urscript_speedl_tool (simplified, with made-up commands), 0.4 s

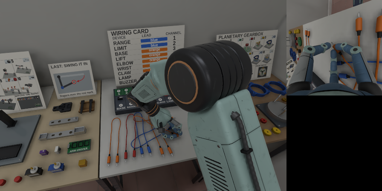R 149 570 316, 67 68 -29, -62 73 28, 12, tips 0 -19 147, 11 5 145, -10 4 145. Base. Camera 598, 0 72 70, 100 0 0

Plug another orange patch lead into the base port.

speedl(in_tool([0.001, -0.001, 0.031, 0.00, 0.01, -0.02]), a=5)
rq_move(255)
set_thumb([0.000, 0.000, 0.000])
set_index([0.000, 0.000, 0.000])
set_middle([0.000, 0.000, 0.000])
set_base([0.000, 0.000, 0.000])
